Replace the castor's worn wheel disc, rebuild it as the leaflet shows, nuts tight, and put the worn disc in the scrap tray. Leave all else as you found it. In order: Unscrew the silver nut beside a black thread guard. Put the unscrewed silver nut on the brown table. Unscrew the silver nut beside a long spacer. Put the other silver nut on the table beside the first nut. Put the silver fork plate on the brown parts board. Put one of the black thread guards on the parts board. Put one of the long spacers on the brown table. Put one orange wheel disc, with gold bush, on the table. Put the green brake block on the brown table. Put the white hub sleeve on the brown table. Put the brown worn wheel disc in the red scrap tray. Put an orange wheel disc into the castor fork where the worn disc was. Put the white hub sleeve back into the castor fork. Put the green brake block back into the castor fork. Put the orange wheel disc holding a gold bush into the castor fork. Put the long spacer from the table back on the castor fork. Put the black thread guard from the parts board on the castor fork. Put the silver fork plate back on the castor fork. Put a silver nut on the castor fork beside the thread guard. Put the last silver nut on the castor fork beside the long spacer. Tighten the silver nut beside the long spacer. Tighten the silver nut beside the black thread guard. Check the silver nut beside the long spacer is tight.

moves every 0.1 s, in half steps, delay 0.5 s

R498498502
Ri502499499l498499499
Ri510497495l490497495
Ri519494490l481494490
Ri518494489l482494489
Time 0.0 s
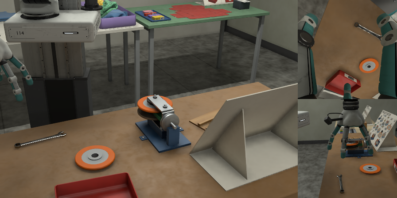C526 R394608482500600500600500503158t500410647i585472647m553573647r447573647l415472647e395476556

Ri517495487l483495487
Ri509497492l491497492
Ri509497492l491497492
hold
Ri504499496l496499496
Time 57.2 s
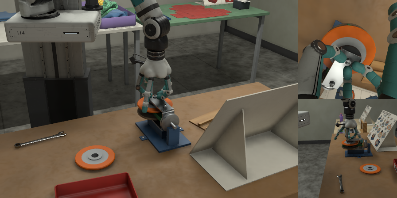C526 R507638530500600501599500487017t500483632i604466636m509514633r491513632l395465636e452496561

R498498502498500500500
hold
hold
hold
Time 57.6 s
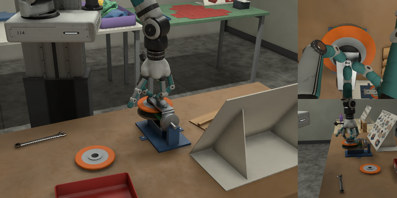C526 R507638530500600501587501450017t500483633i612464630m509514633r491513632l388463630e452496561

hold
Rt500504500m498497500r502497500
Rt500505500m497496500r503496500
Rt500505500m497496500r503496500
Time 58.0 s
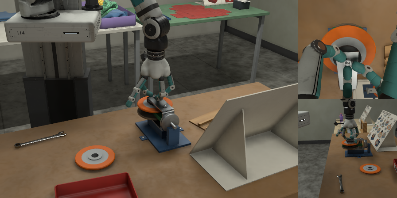C526 R507638530500600500587500450017t500483633i612463629m509514633r491513632l388463629e452496561

Rt500505500m499498500r501498500
Rt500502498m499498498r501499498l500500501
Rt500503496i496501503m498497497r502497497l502501502
Rt500505495i494502505m497495496r503496496l506502505
Rt500502498i494502505m498497498r502497498l506502505
Ri494502504l506502505
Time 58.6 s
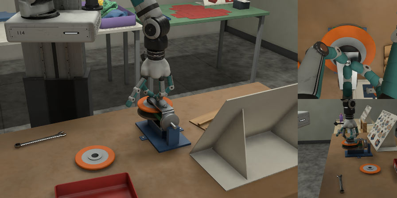C526 R507638530500600500587500450010t500488634i612463629m508511634r492511633l388463629e452495561

Ri494502504l505502504
Ri496501503l505502504
Rl505502504
Ri498501502
hold
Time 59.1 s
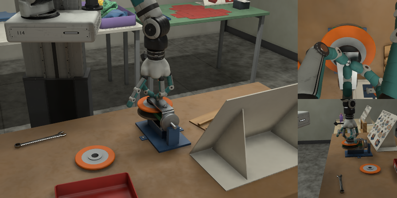C526 R507638530500600500587500450009t500488632i607465634m507511633r493510632l393465634e452495561

hold
hold
hold
hold
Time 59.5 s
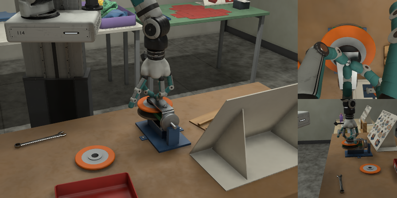C526 R507638530500600500587500450009t500488632i602467638m507510633r493510632l399467638e452495561

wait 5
R498498500
hold
hold
R498498502500498498500
R498498502500492498500
R498498502500484500500
R498500502500478500500
R498500502500478500500t500503498i498500501m498497498l501500500
R498498502500478500500t500504497i496501502m498497497l502501501
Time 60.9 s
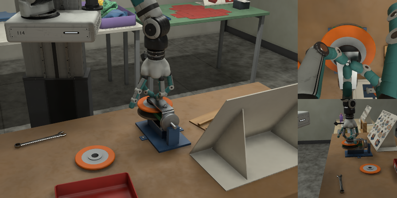C526 R507638530500600500587500450009t500488632i600468639m507510633r493510632l400468639e452495561

R498498502500478500500i495502503r503497497l504501502
R498498502500478500500t500505497i494502503m497496497l506502503
R498498502500478500500i495502503l506502504
R498498502500478500500i495502503l505502503
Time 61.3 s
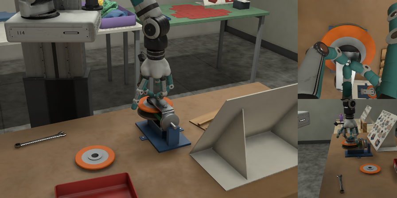C526 R507638530500600501593500463009t500488632i600468639m507510633r493510632l400468640e452495561

R498498502500478500500
R498498502500478500500i497501502l503501501
R498498502500478500500
R498498502500480500500
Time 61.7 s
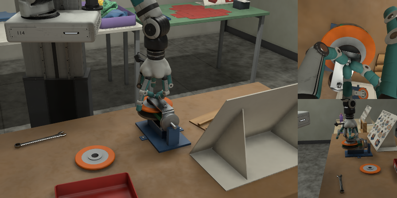C526 R507638530500600501598500479009t500488632i594470643m507510633r493510632l406470643e452495561

R498498502500480500500
R498498502500478500500
R498498502500478500500
R498498502500478500500
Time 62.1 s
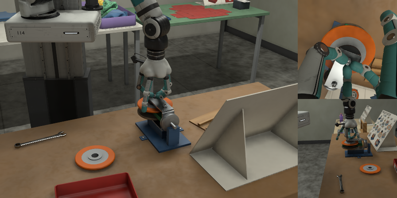C526 R507638530500600501600500495009t500488632i590471645m507510633r493510632l410471645e452495561

R498498502498478498500
R498498502498478498500
R498498502500478500500
R498500502500478500500
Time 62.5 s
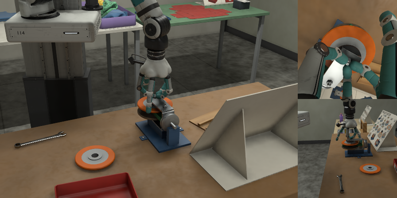C526 R507638530499600501599501511009t500488632i590471645m507510633r493510632l410471645e452496561

R498500502500480500500
R498498502500480500500
R498498502500480500500
R498498502500486500500
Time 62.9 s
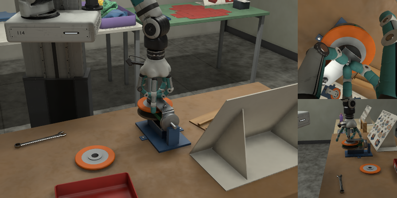C526 R507638530500600501596500527009t500488632i590471645m507510633r493510632l410471645e452495561

hold
hold
R498498502500496500500
R498498502500474500500
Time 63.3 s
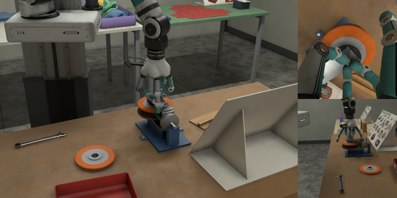C526 R507638530500600501591500542009t500488632i590471645m507510633r493510632l410471645e452495561

R498498502500450500500
R500498502500438500500
R500498502500512500500m498494495l497513502
Rt500501499m498493495
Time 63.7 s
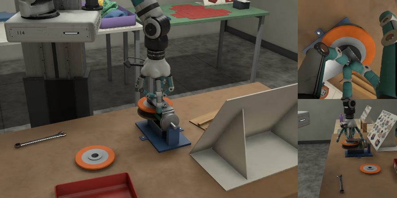C526 R507638530499600501589500545009t500488632i590471645m507511633r493510632l411469645e452495561

Rm497495496r503494496
Rt500501500
hold
R498498502500500500500m498498498r502497498l500503501
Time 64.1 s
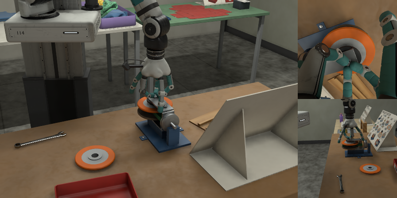C526 R507638529499600501581500558008t500492630i590471645m508511633r492512633l414458644e452495561

Rt500500499m499499499r501499499l500502500
Rt500499500m501500500r500501500l500499500
Rm501501500r499501500
Rt500498500
Rt500498500m501502500r499502500l500501500
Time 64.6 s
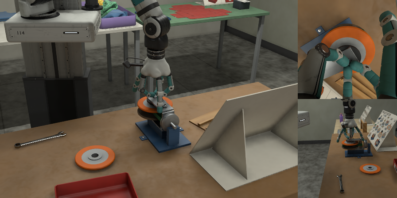C526 R507638530499600501585501552007t500491630i590471645m508510633r493511633l411464644e452495562

Rt500497500m502503500r498503500
Rr499502500l500502500
Rr499501500
hold
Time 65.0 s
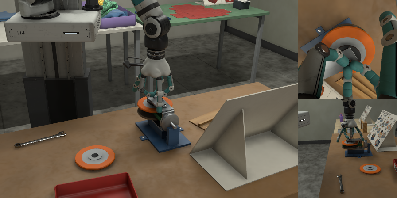C526 R507638530499600501586501552009t500491630i590471645m509511633r492512633l411462644e452495562

hold
hold
Rl500502501
hold
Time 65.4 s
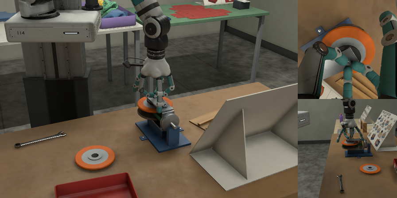C526 R507638530499600501586501552015t500487630i590471645m511514633r491514633l411463644e452495562

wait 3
R498498502500506500500l500503500
R498498502500528500500
R500498502500550500500
R498498502500490500500t500498501i510497495m499500500l490499495
Rt500497502i513496492l483498491
Ri513496492l483499490
Rt500498502i510496492r500499500l488499492
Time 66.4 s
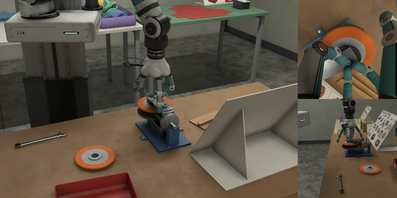C526 R507638530499600501590501544015t500487630i590471645m511514633r491514633l412465645e452495562

Ri510497492l493499494
Rt500497501i504498496m501502500r498501500l493499494
R498498502500496500500t500494501m503504500r496504500l496500497
R498498502500492500500t500491500i504499497m505507500r495507500l496499496
